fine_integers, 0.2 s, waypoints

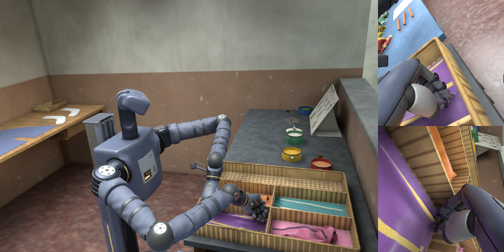R 601 37 817, 52 5 -85, -8 100 1, 0, tips 15 37 123, 21 48 125, 4 43 124, -13 47 122, -28 49 110. L 389 12 817, 0 -2 -100, -6 100 -2, 0, tips 15 -35 123, 21 -48 124, 4 -46 125, -13 -47 122, -27 -49 109. Base. Camera 819 -1015 1630, -40 85 -34, 91 40 -8
60138,3749,81661,-983,25880,466,0,1521,3652,12306,2085,4811,12482,449,4350,12402,-1262,4674,12157,-2752,4935,10956,38855,1176,81749,896,-31385,261,0,1534,-3514,12337,2144,-4825,12446,353,-4643,12493,-1278,-4739,12157,-2722,-4862,10915,0,0,0

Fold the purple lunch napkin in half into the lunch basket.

60231,3700,81658,-988,25877,472,0,1584,4513,12011,1985,4211,12182,451,4338,12322,-1263,4774,12157,-2716,5005,10951,38819,1083,81840,907,-31382,260,0,1675,-4437,12038,2029,-4264,12237,418,-4269,12292,-1272,-4786,12117,-2800,-4951,10912,-1,0,1
